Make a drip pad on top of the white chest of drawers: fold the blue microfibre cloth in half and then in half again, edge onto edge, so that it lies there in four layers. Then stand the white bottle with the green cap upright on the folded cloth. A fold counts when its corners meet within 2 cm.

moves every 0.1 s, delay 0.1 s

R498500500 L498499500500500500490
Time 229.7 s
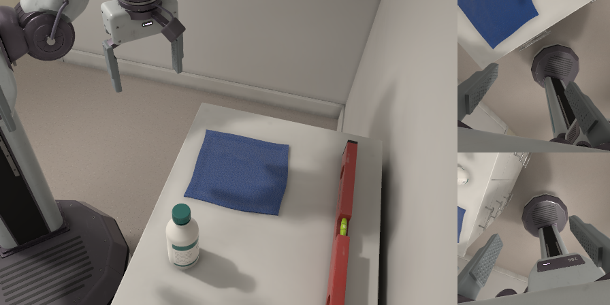C548 R418611351500600500414500449104e356547353 L471626405500600500414500449104e459552468

L503505503500503499500
L511513508500509498473
R499499501 L520524513501516496500
L528532517501521495469
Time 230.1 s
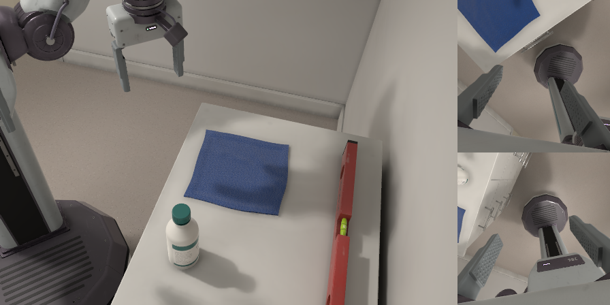C548 R418611351500600500414500449104e356547353 L474629406502600500410501456085e460553468

L532537520501524494500
L534539521501526493470
L534540521501527493500e517522513
L534540520502527493476e511517512
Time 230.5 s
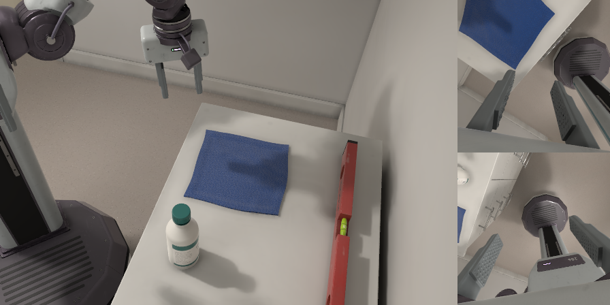C548 R418611351500600500414500449104e357547353 L487644413509600499401509487050e469562473

L531535518501524493500e510517512
L526530516501520494500
L517520511501514496500
L508510506
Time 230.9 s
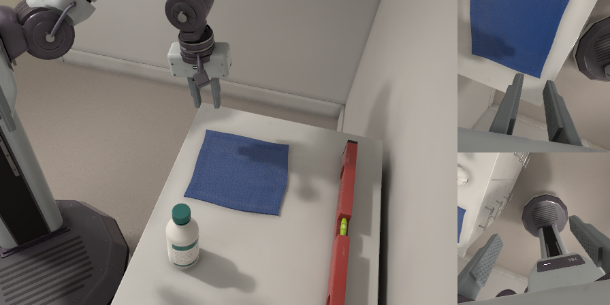C548 R418611351500600500414500449104e356547353 L499658419515599497403516518030e473569478

L502501501500502498500
hold
hold
hold
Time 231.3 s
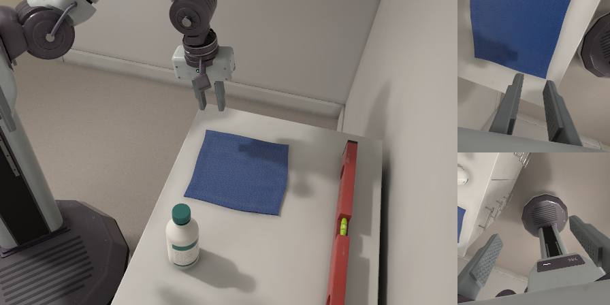C548 R418611351500600500414500449104e356547353 L501659420517598496404517521030e475572479

hold
L498498501
hold
hold
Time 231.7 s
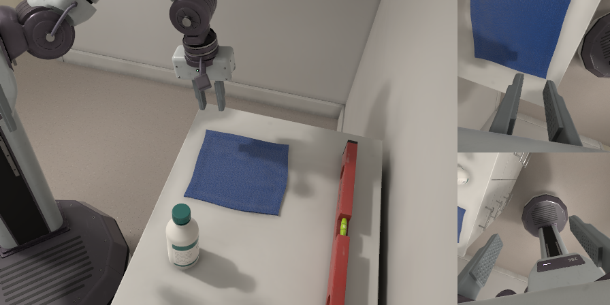C548 R418611351500600500414500449104e356547353 L501659420517598496404517521030e475572479

hold
hold
L496507495
L492516488
R498500500 L489526481
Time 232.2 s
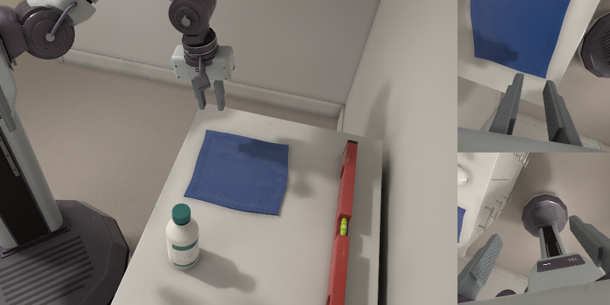C548 R418611351500600500414500449104e356547353 L500660420517598496404517521030e475572479

L487531477
L486535476
L486535477499499500500
L490532484
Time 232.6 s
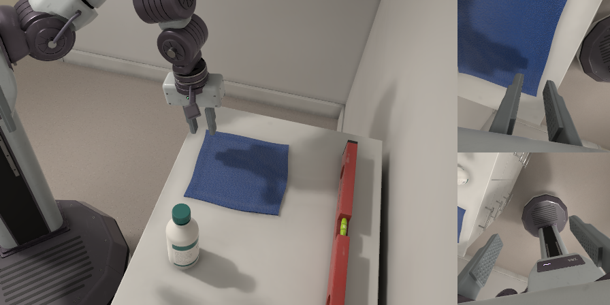C548 R418611351500600500414500449104e356547353 L496671411517598497404517521030e483574468

L493528491
L496523496
L498517498
L499513500
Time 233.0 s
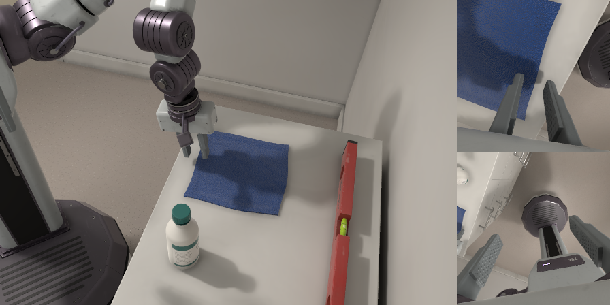C548 R418611351500600500414500449104e356547353 L493683407517599497404517520030e489578458

L499511501
L498507501
L499502500
hold
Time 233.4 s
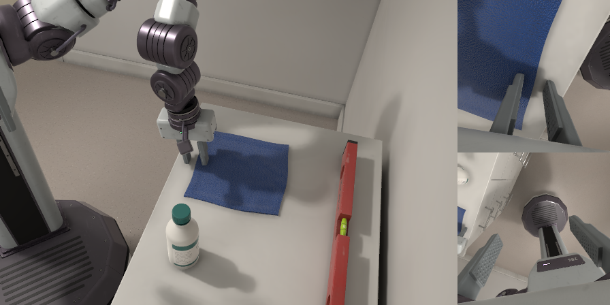C548 R418611351500600500414500449104e356547353 L493688407517598496404517520030e491581456

hold
L501502499500500500495
L503503498500500500489
L505503498500500499500
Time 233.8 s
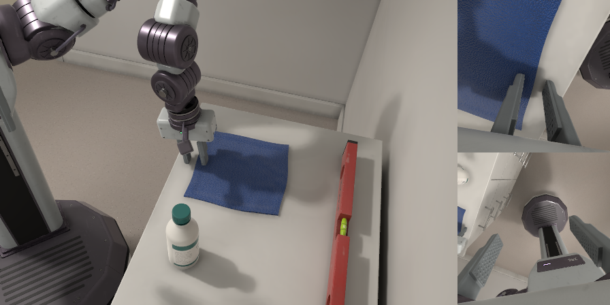C548 R418611351500600500414500449104e356547353 L493688407516599496404517520025e491581456

L504502499500500499491
L504502499
L504502500500500499493
L504502500500500499494
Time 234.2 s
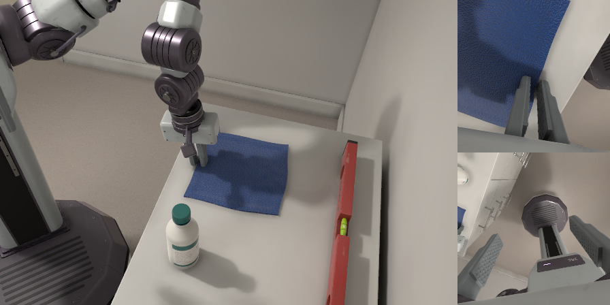C548 R418611351500600500414500449104e356547353 L495689406517599497404517520011e492581455

L503502500
L501501500500500500500
hold
hold
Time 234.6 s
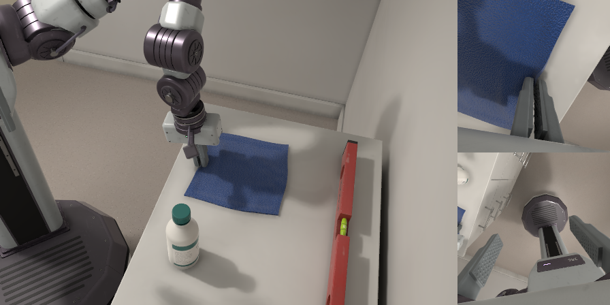C548 R418611351500600500414500449104e356547353 L496689406517598496404518520005e492582455

hold
L506495499501500503500
L513488498501500506500
L520481497501500509500
L522479497501500509500
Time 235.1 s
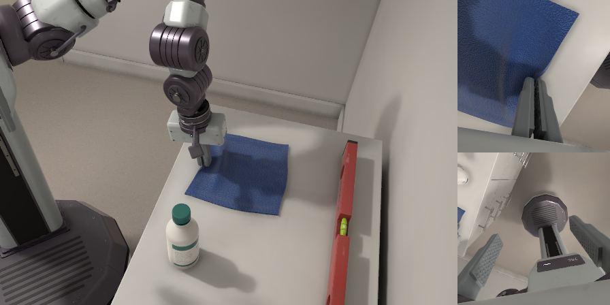C548 R418611351500600500414500449104e356547353 L498687405514599497403514521004e492582456

L525480496501500508500
L527484495501500507500
L530489494501500504500
L532493494501500502500
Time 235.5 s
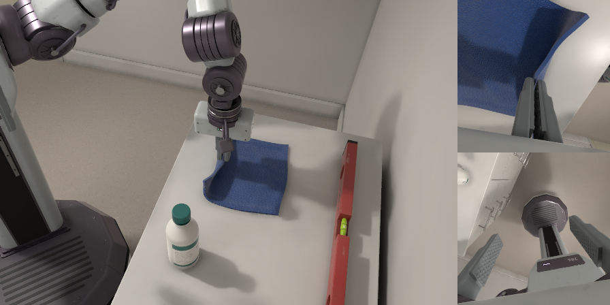C548 R418611351500600500414500449104e356547353 L508680403502600499402502521004e491580456

L533496495501500501500
L533498495500500501500
L533500495500500503500
L531502495501500505500
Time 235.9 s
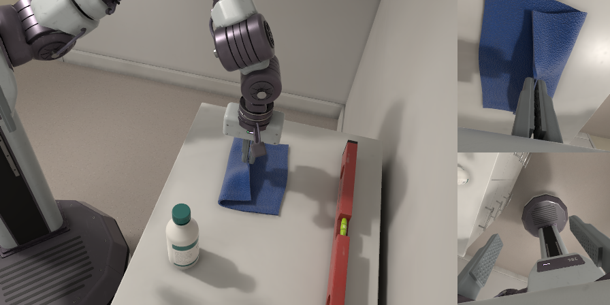C548 R418611351500600500414500449104e356547353 L521679400499600500402499521004e492579448

L527503495501500506500
L521502495501500505500
L512501498
hold
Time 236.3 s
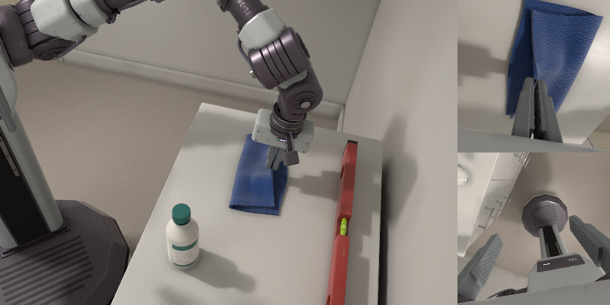C548 R418611351500600500414500449104e356547353 L533680398491600502403491521004e494582435

hold
hold
hold
hold
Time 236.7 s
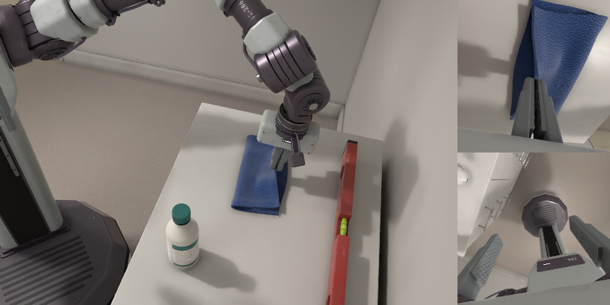C548 R418611351500600500414500449104e356547353 L534680398491600502403490521004e494583434

hold
hold
hold
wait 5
L502502501500500504500
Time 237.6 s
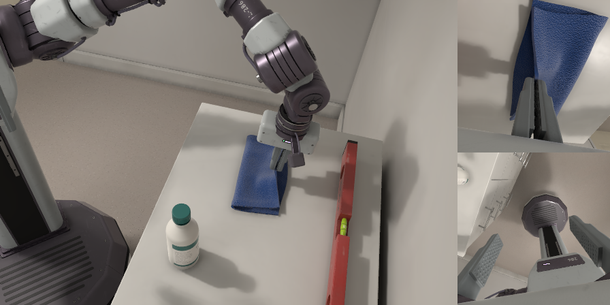C548 R418611351500600500414500449104e356547353 L534680398491600502403490521004e494583434

L506505502501500508500
L511509502502500512500
L512510501503500513500
L511509501502499512500
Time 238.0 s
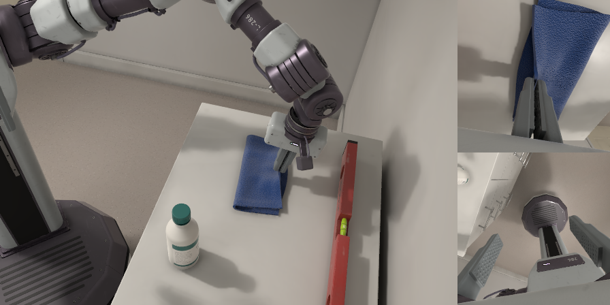C548 R418611351500600500414500449104e356547353 L536682398482598504404481520004e496587426

L508506501501500509516
L503503501501500505500
hold
L498499500500500500500
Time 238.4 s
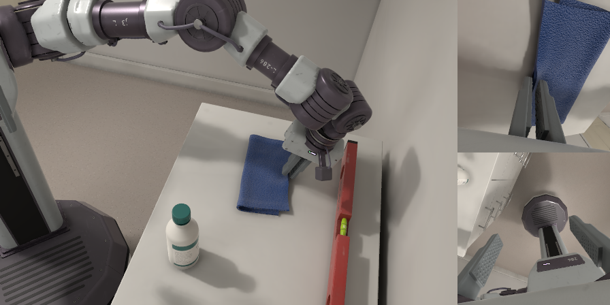C548 R418611351500600500414500449104e356547353 L540686398469595507407468519011e497599413

L498498501
hold
hold
hold
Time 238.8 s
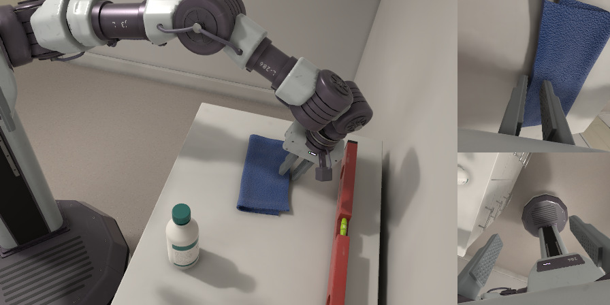C548 R418611351500600500414500449104e356547353 L540685398468595507407468520020e497599412

hold
L497499501
hold
hold
hold
